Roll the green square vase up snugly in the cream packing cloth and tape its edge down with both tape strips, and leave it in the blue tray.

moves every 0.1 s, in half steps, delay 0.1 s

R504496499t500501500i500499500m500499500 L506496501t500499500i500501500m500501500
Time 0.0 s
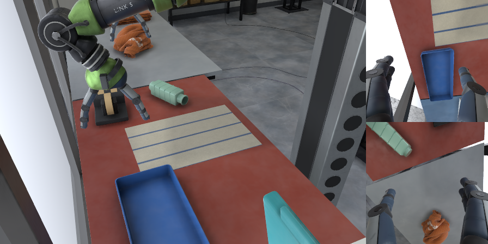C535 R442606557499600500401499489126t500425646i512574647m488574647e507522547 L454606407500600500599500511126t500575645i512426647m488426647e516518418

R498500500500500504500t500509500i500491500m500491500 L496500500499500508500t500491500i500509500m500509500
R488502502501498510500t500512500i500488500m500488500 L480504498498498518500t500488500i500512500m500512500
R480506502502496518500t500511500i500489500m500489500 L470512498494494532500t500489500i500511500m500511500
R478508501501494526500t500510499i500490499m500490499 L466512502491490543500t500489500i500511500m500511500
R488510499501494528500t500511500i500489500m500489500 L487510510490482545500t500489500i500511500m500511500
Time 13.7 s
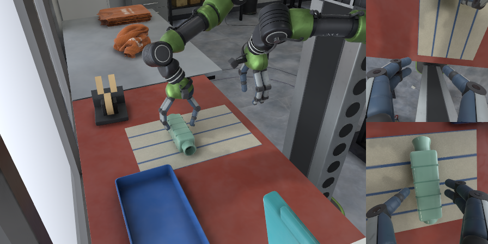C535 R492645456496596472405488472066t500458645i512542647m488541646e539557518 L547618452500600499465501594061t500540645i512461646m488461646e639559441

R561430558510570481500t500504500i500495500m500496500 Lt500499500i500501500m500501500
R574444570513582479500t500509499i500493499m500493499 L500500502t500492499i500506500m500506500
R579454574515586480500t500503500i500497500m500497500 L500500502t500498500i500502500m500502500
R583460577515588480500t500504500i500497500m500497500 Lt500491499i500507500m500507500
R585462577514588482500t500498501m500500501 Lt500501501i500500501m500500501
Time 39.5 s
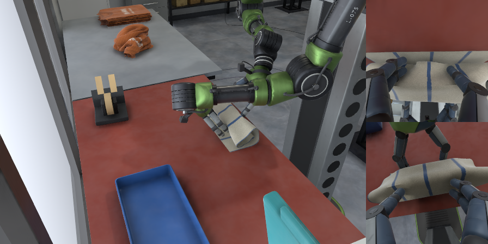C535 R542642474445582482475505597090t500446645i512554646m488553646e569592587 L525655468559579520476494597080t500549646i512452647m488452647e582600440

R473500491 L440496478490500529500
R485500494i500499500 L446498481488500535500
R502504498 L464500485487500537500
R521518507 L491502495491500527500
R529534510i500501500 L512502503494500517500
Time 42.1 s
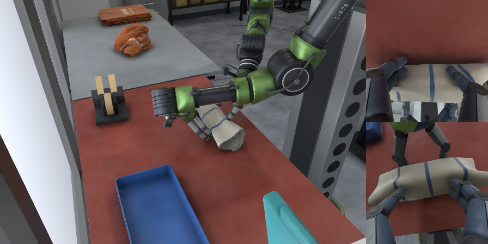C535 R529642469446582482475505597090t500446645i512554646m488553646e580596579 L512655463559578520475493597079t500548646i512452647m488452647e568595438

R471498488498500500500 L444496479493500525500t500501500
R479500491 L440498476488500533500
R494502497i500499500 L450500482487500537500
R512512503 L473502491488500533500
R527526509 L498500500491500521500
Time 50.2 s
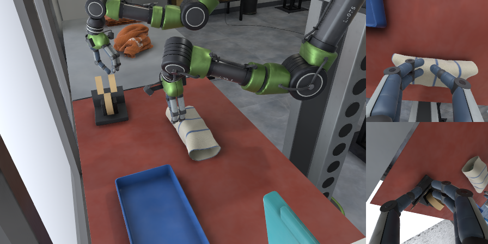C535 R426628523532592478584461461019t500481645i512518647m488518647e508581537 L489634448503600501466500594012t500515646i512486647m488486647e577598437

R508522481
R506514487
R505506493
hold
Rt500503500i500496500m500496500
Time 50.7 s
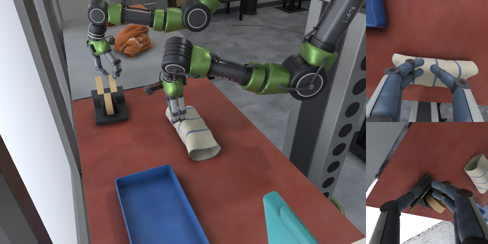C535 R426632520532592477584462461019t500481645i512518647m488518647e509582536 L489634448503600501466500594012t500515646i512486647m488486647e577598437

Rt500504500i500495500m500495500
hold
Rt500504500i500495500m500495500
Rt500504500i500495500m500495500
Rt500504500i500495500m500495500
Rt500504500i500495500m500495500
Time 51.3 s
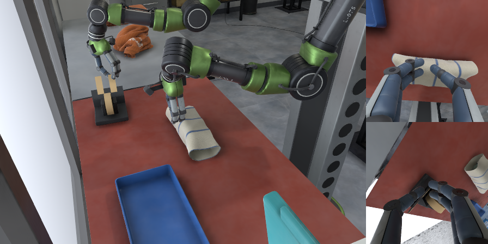C535 R426632520532592477584462461006t500487645i512511647m488511647e509582536 L489634448503600501466500594012t500515646i512486647m488486647e577599437

Rt500504501i500495500m500495500
Rt500504501i500495500m500495500
Rt500504500i500494500m500495500
Rt500506500i500494500m500494500
Rt500506499m500494499
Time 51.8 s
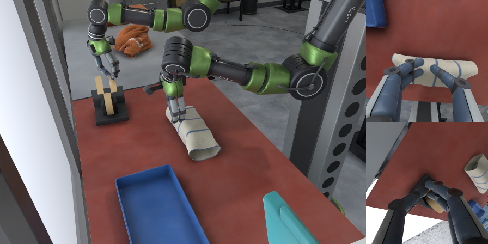C535 R426632520532592477584462461000t500492646i512504647m488505647e509582536 L489634448503600501466500594012t500515646i512486647m488486647e577598437

Rt500506499
Rt500505498i500495498m500494498
Rt500508496i500492496m500492496
hold
Ri500493497
Rm500492497
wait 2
R505496495507494509500
R509494489514490520500
R514490484523484529500
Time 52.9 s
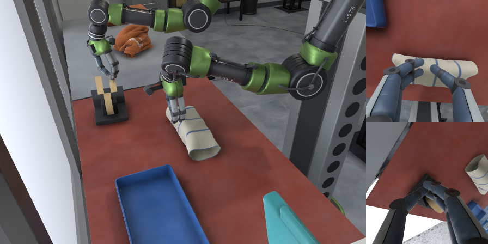C535 R426632520530593480586465462000t500493646i512501647m488504648e510583536 L489634448503600501466500594012t500515646i512486647m488486647e577598437

R519490480530480536500
R521490476536478537500
R521494474538478537500
R519496474540480533500
R519498474542482531500
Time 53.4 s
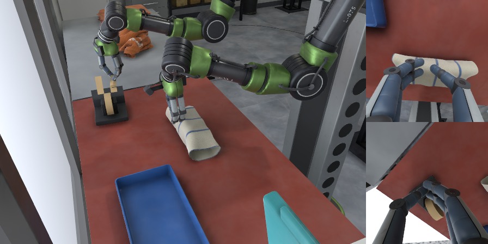C535 R429630516505600506596497471000t500494646i512501647m488503648e524591531 L489634448503600501466500594012t500515646i512486647m488486647e577598437

R517498476539484525500
R515498480534486520500
R512498483523490513500
R512496487513494508500
R511496489505498505500
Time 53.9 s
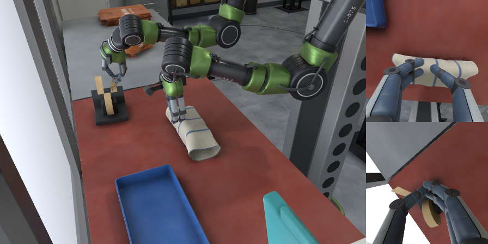C535 R432630512487594530597519484000t500494646i512501647m488504648e534596527 L489634448503600501466500594012t500515646i512486647m488486647e577598437

R509496489
R509494491
R509494491
R509492491
R509492491
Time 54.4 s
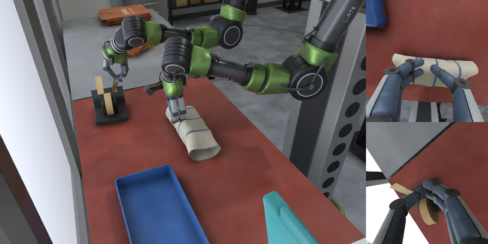C535 R434629510485594531597520485000t500494646i512501647m488504648e536596527 L489634448503600501466500594012t500515646i512486647m488486647e577598437

R509488491
R509488493
R506486497
R506486499
R506480499
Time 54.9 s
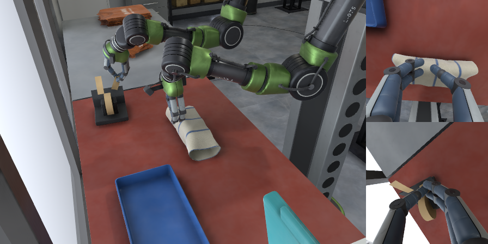C535 R435627508485594531597520485000t500494646i512501647m488504648e536596526 L489634448503600501466500594012t500515646i512486647m488486647e577598437

R506476499
R504466499
R502460498
R502458500
R502462500
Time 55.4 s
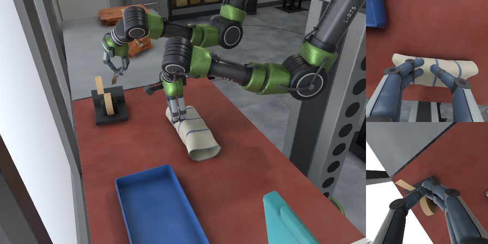C535 R435621508485594531597520485000t500494646i512501647m488504648e535596526 L489634448503600501466500594012t500515646i512486647m488486647e577598437

R502474502
hold
hold
R502498500
hold
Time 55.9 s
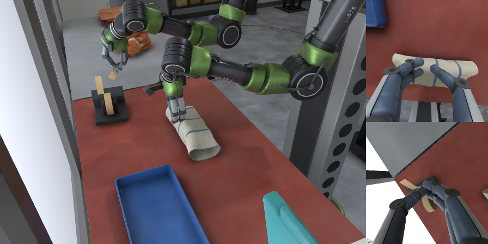C535 R435617508485594531597520485000t500494646i512501647m488504648e534595525 L489634448503600501466500594012t500515646i512486647m488486647e577598437

hold
hold
hold
hold
hold
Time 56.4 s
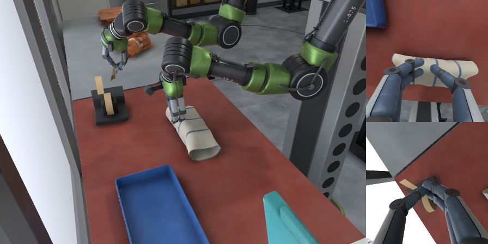C535 R435617508485594531597520485000t500494646i512501647m488504648e534595525 L489634448503600501466500594012t500515646i512486647m488486647e577598437

hold
hold
hold
hold
hold
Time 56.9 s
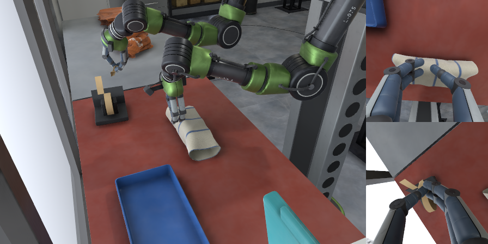C535 R435617508485594531597520485000t500494646i512501647m488504648e534595525 L489634448503600501466500594012t500515646i512486647m488486647e577598437

hold
hold
hold
hold
hold
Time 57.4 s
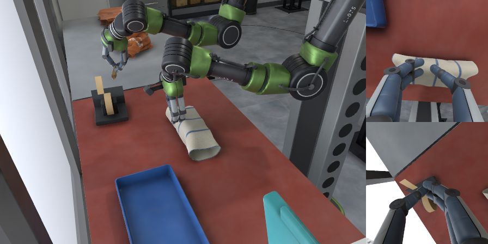C535 R435617508485594531597520485000t500494646i512501647m488503648e534595525 L489634448503600501466500594012t500515646i512486647m488486647e577598437

hold
hold
hold
hold
hold
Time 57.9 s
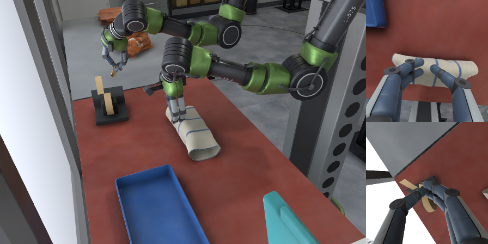C535 R435617508485594531597520485000t500494646i512501647m488503648e534595525 L489634448503600501466500594012t500515646i512486647m488486647e577598437

hold
hold
hold
hold
hold
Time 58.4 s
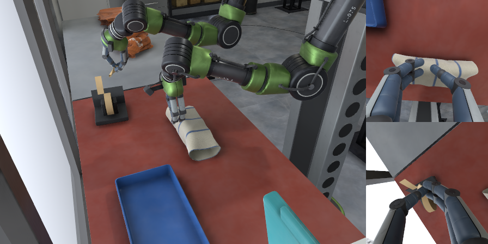C535 R435617508485594531597520485000t500494646i512501647m488503648e534595525 L489634448503600501466500594012t500515646i512486647m488486647e577598437

hold
hold
hold
hold
hold
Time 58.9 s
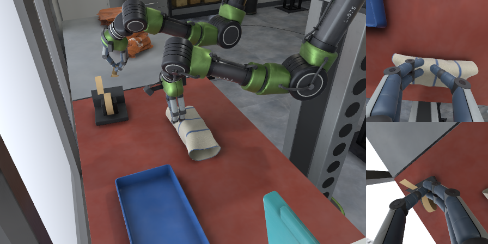C535 R435617508485594531597520485000t500494646i512501647m488503648e534595525 L489634448503600501466500594012t500515646i512486647m488486647e577598437

hold
hold
hold
hold
hold
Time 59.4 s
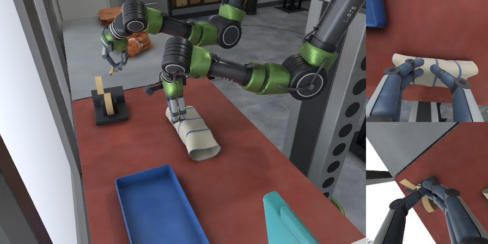C535 R435617508485594531597520485000t500494646i512501647m488503648e534595525 L489634448503600501466500594012t500515646i512486647m488486647e577598437

hold
hold
hold
hold
hold
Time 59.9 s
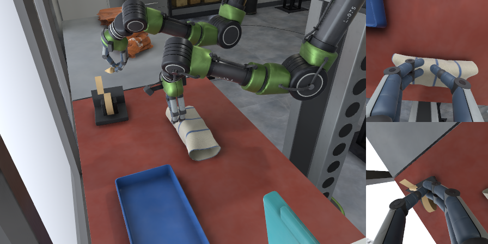C535 R435617508485594531597520485000t500494646i512501647m488503648e534595525 L489634448503600501466500594012t500515646i512486647m488486647e577598437

hold
hold
hold
hold
hold
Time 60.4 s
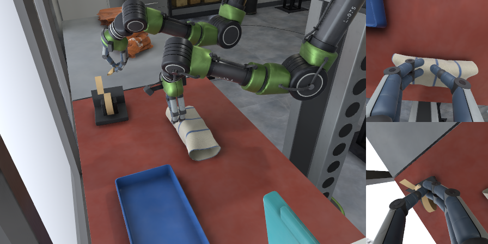C535 R435617508485594531597520485000t500494646i512501647m488503648e534595525 L489634448503600501466500594012t500515646i512486647m488486647e577598437

hold
hold
hold
R523498497491510507500 L504500499t500499500i500501500m500501500
R545500494482518516500 L508500499t500494498i500504499m500504499
R572502491472530527500 Lt500497500i500503500m500503500
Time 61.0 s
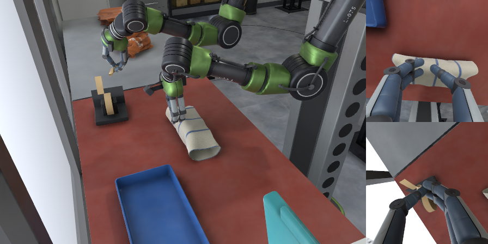C535 R436617508485594530596521483000t500494646i512501647m488503648e535596525 L489634448503600501466500594011t500515646i512486647m488486647e577598437

R588502489464536532500 Lt500494498i500505499m500504499
R598502488458542533500 Lt500501500i500499500m500499500
R600502486454544531500 Lt500501500i500500501m500500501
R600504486452544528500 Lt500502501i500499500
R600506486448544526500
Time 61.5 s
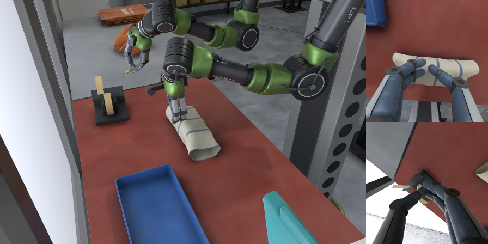C535 R454618505469595510581532451000t500494646i512501647m488503648e554602533 L490634448503600501466500594005t500511645i512489646m488489646e578599437

R599506484447542524500
R597508480445542521500 Lm500500499
R592508475443540519500
R589510469442540515500
R585514464440538513500
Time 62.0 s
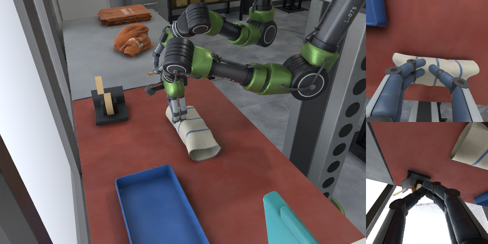C535 R475619500451586486555517418000t500494646i512501647m488503648e574603547 L490634448503600501466500594005t500512645i512489646m488489646e578599437

R580516458438536510500
R573518451436534510500
R568520442435532508500
R563524433433530506500
R557526427433526502500
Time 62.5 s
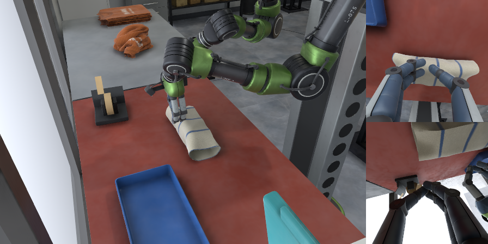C535 R492622490437569464530479407000t500494646i512501647m488502647e582601561 L490634448503600501466500594006t500512645i512489646m488489646e578599437

R550528426436522500500
R545526431440518499500
R537520442450514500500
R527514457462510499500
R517508474
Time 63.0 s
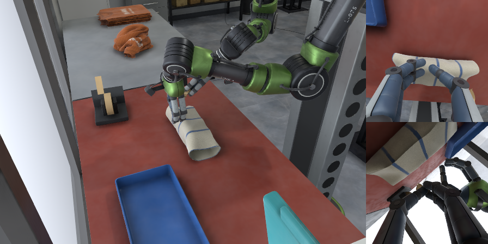C535 R502627475428547449515439422000t500494646i512501647m488502647e580600568 L490634448503600501466500594006t500512645i512489646m488489646e578599437

hold
hold
hold
hold
L491504521503500492500
R502500500498500500500 L483512542506500487500
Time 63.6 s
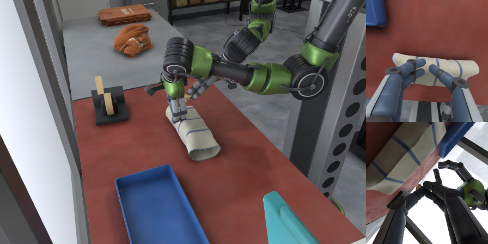C535 R504628472427543446513432428000t500494646i512501647m488502647e579600569 L490634448503600501466500594006t500512645i512489646m488489646e578599437

L472516561508500481500
L470520567508500481500
L472516563508500483500
L477514554506500485500
L488508533
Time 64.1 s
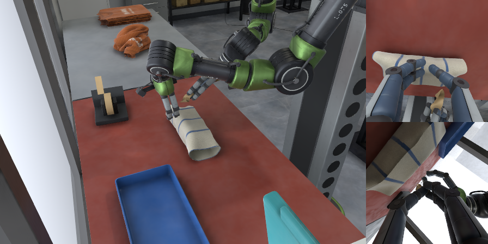C535 R504628472427542446513431429000t500494646i512501647m488502647e579599569 L484638459516599506466500594006t500512645i512489646m488489646e567594440

L496502516
hold
hold
hold
R504504500 L510500497500486504500t500505500i500495500m500495500
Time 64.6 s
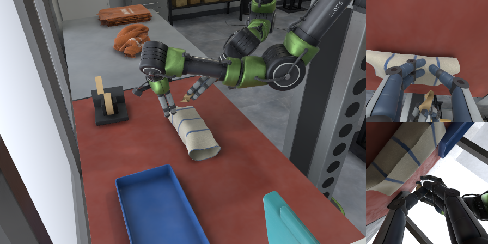C535 R504628472427542446513431429000t500494646i512501647m488502647e579599569 L483639464520598507466500594006t500512645i512489646m488489646e564592441

R506510503 L523500495499472508500t500512500i500488500m500488500
R508514503 L533498492497460512500
R510516503 L539496491498452514500
R510516503 L541496491498448514500
R508516503 L541498491500446514500
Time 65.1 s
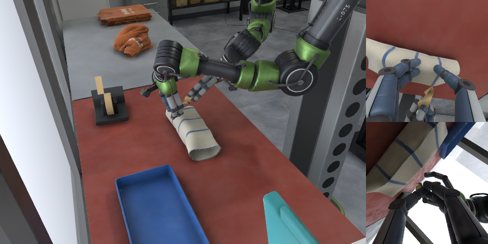C535 R505631472427542446513431429000t500494646i512501647m488502647e579599570 L487639463512599509447499585027t500523645i512479646m488478646e575598440

R508514503 L541500491501446512500
R508514503 L539500491502448512500
R508514503 L535498492503456510500
R508512503 L529498496503466508500
L516498498501480506500
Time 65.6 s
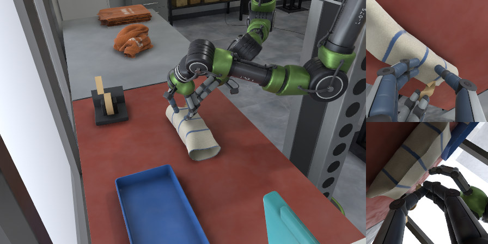C535 R506634473427542446513431428000t500494646i512501647m488502647e579599571 L495639461499599513418492557029t500524645i512477646m488477646e595603440

L508500499
hold
hold
R502500500
R502502500
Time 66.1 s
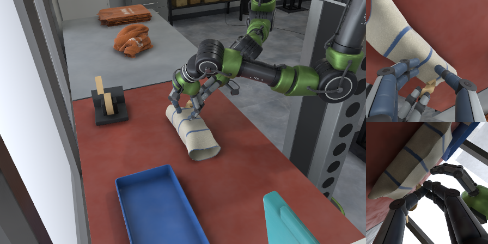C535 R507635473427542446513431429000t500494646i512501647m488502647e579599571 L497639460495599513414489550029t500524645i512477646m488477646e599603440

R506508501
R510516503
R514522504
R515524506
R518520504
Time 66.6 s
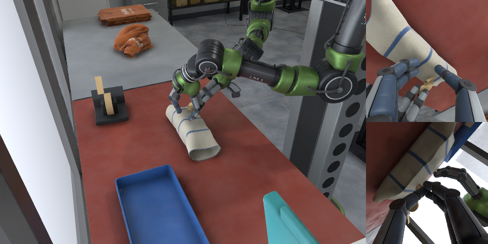C535 R508638473427542446513431429000t500494646i512501647m488502647e579598572 L497639460495599513414489550029t500524645i512477646m488477646e599603440

R519518506
R517516506
R516516504
R514514504
R512514503
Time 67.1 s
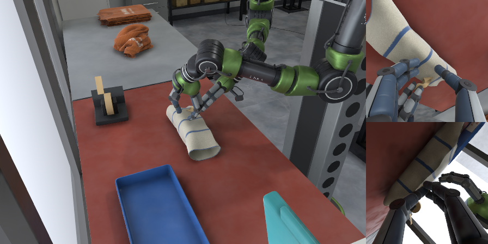C535 R511642475427542446513431429000t500494646i512501647m488502647e578598574 L497639460495599513414489550029t500524645i512477646m488477646e599603440

R510510503
hold
hold
hold
hold
L505496505494514499500
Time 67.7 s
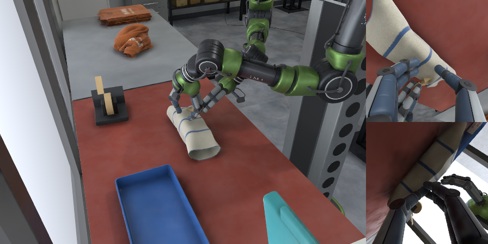C535 R513644475427542446513431429000t500494646i512501647m488502647e577598575 L497639460495599513414489550029t500524645i512477646m488477646e599603440

L507494511490528499500
L510494519484542496500
L511494524483552494500
L513492526481556494500
L513490524481558492500
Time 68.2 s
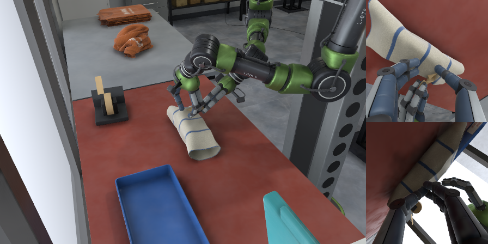C535 R513644475427542446513431429000t500494646i512501647m488502647e577598575 L498638463500600504430497571029t500524645i512477646m488477646e595603441

L513490524481558490500
L513490524481558488500
L513492524484556486500
L513494524484556484500
L513500522486550484500
